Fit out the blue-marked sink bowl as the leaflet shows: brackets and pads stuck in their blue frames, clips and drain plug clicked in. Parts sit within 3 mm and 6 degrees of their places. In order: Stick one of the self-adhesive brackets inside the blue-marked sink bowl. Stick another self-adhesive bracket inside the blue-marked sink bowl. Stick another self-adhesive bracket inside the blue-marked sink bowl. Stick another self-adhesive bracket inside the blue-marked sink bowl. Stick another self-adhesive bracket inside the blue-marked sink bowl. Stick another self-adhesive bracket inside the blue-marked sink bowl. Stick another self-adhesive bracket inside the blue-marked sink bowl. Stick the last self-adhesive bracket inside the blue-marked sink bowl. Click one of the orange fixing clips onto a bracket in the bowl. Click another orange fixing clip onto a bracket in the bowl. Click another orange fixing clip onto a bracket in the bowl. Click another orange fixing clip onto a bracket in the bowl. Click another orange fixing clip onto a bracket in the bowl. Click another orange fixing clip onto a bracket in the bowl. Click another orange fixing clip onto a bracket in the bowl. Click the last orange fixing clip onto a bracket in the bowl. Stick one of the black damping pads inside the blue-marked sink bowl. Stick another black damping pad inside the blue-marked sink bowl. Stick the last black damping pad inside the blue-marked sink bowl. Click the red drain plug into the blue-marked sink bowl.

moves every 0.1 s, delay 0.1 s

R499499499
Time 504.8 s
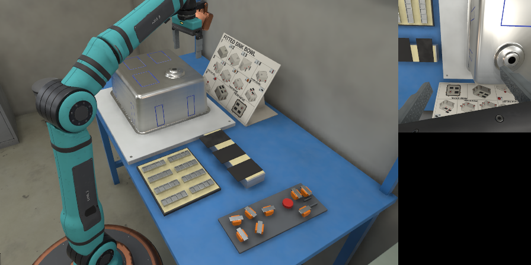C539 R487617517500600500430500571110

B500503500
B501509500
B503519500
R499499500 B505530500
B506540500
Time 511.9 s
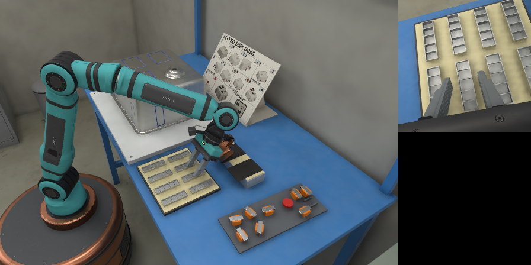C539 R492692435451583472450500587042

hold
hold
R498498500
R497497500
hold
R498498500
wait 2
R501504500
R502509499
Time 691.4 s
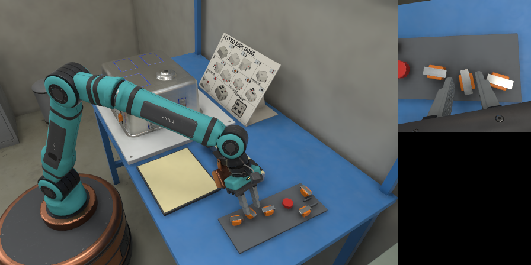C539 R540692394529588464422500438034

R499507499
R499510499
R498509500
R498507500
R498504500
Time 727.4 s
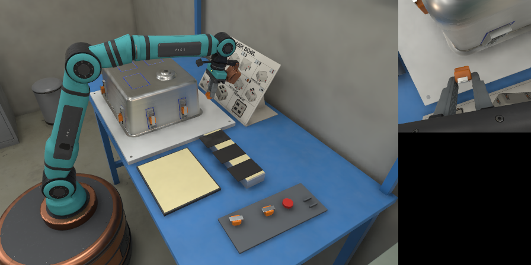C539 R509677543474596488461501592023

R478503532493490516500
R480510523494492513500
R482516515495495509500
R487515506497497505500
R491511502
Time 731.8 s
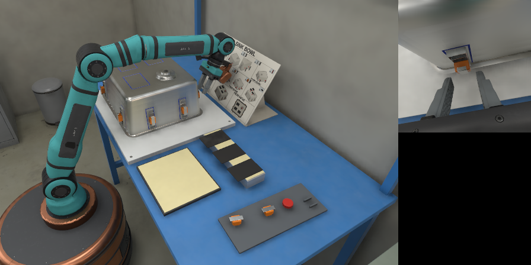C539 R501678552459588476451501587040

R510489491503514495500
R513495487503518494500
R513501483502521493500
R513504482502522493500
R513506480501522493500
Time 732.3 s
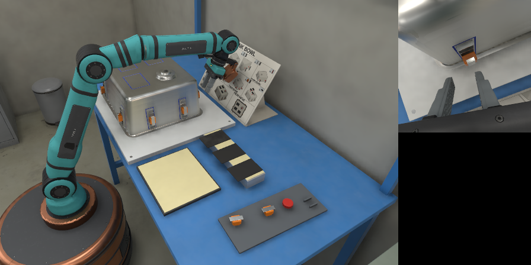C539 R506676547462592489473501596035

R513505479501522494500
R512505477500523495500
R510504474500523496500
R508502471500523496500
R508500468500523497500
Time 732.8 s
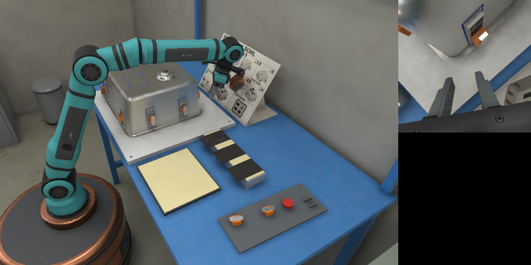C539 R512679537468595502508501600035

R508499465500523498500
R507498463500523500500
R506497462500523501500
R504496462500523501500
R504496460501523502500
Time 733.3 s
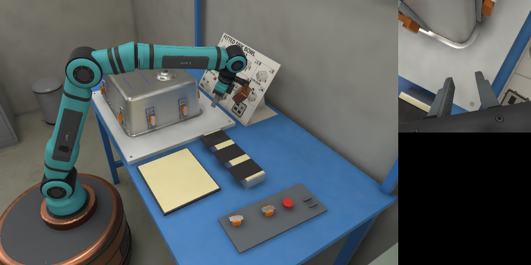C539 R516679521471595513543500590035

R502496459502523502500
R502495457502523503500
R501494457502523502500
R502493457502523502500
R502494456503523502500
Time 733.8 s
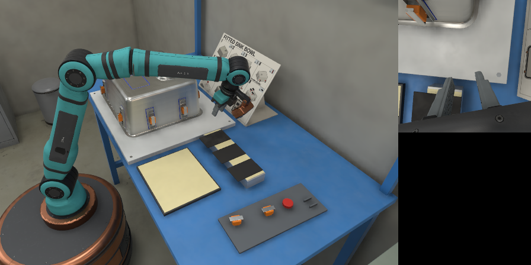C539 R518678502475593526572500569035

R502495456503523503500
R501495455503523502500
R501495455503522502500
R501496455503523501500
R502497455503523501500
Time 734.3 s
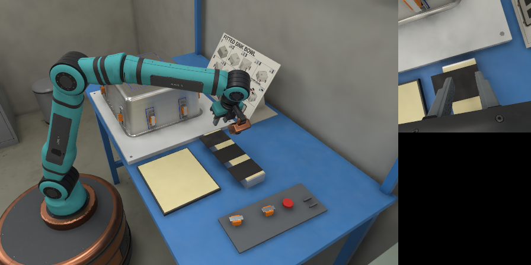C539 R519676482483591539592500539035

R502498457503523500500
R503498458502523500500
R503499458502523500500
R504500458501523500500
R503501457501523500500
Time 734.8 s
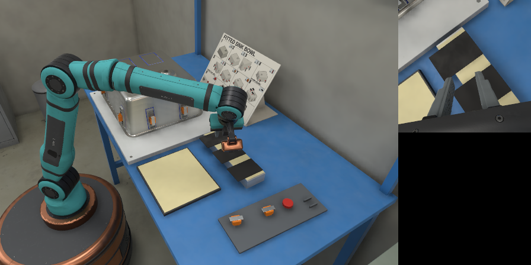C539 R521676463498589546600500504035

R503501458501523500500
R503502458501523499500
R503503458501523499500
R503503458501524499500
R503502458501524499500
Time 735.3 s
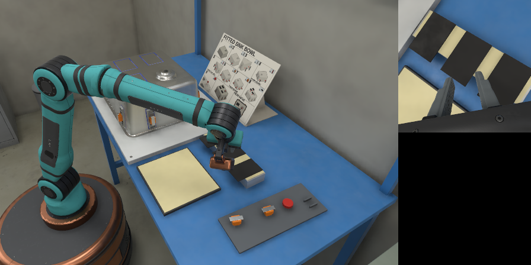C539 R523678442517588545594501465035

R502502457501524499500
R501502457500523499500
R501501457500523499500
R501501457500523499500
R501501457501523498500
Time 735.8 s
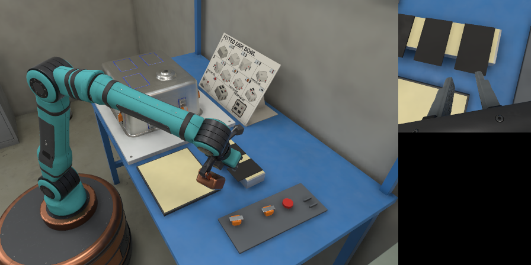C539 R525679423533587537575500434035

R500501457501523498500
R500500458501523498500
R501500458501524498500
R502502459501524498500
R502504459501524497500
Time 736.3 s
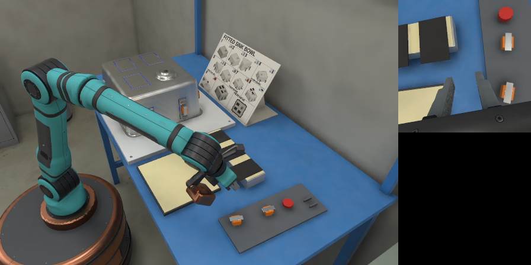C539 R525680406545585526549501413035

R503509461500522497500
R504513463500520497500
R504520471500516498500
R504523480500511499500
R503521489500506499500
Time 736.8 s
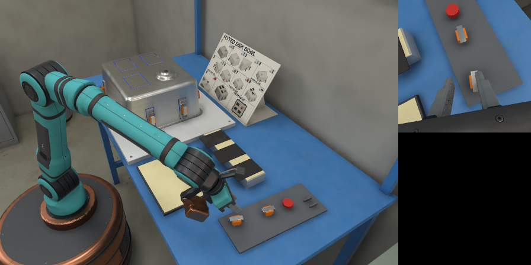C539 R528687389554583511519501402035

R502515495
hold
R499502500499501500500
hold
hold
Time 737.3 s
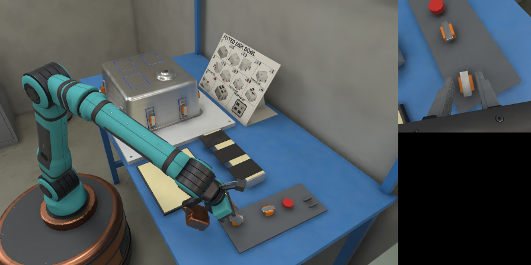C539 R529692388555583509517500401035

hold
R498503500500499500500
R497508501
R498512501
R499511501
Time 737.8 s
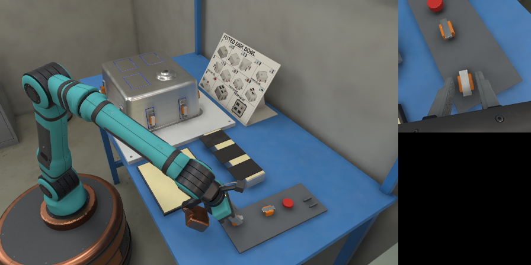C539 R528694388555583509517500402035

R499508501
R499505501
hold
hold
hold
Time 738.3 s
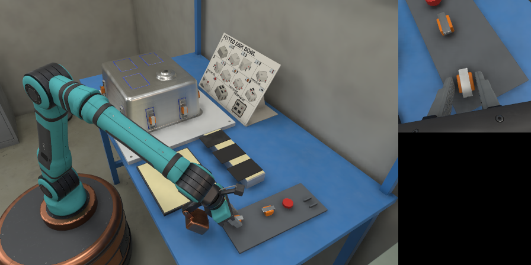C539 R528697388555583509517500402035

R499498500500500500465
hold
hold
hold
R499497500
R498493500
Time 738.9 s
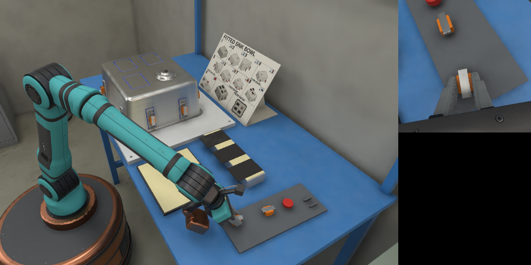C539 R529697388555583509517500402023

R498487500
R498482500
R499481500
R499484500
R499488499
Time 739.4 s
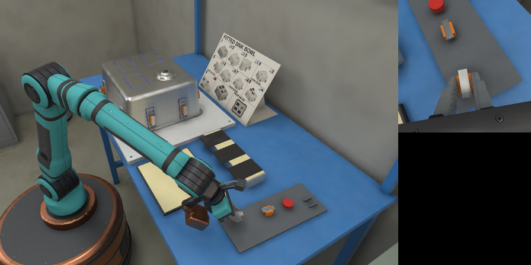C539 R528691388555583509517500402023

R499493499
hold
hold
R496491502500499500500
R493484506500498500500
R483476516500495502500
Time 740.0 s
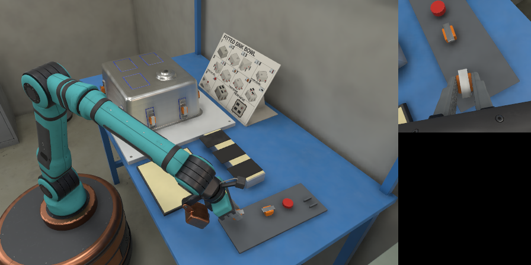C539 R528688388555583510518500402023

R473475528499492504500
R461476538499488506500
R454480544498486507500
R450484546498485508500
R449488548497485508500
